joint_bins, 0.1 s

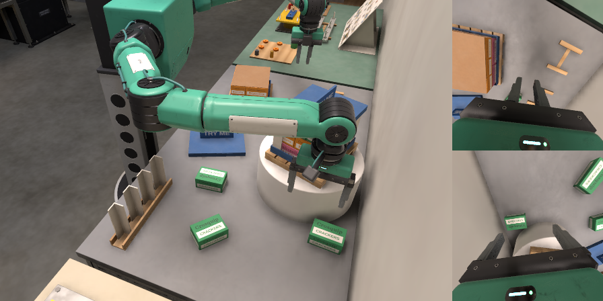R joints 106 60 -105 62 -82 93 -78, 654 -599 197, 0 1 -100, -98 20 0, 106. L joints 99 29 -92 95 98 -92 -21, 599 97 190, -1 1 -100, 100 6 -1, 26. Torso joints 590. Base. Camera 557 -1145 778, -15 74 -66, 98 21 0

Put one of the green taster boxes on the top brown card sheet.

120 121 129 117 129 122 127 246 128 128 128 128 128 128 128 60 128 128 128 128
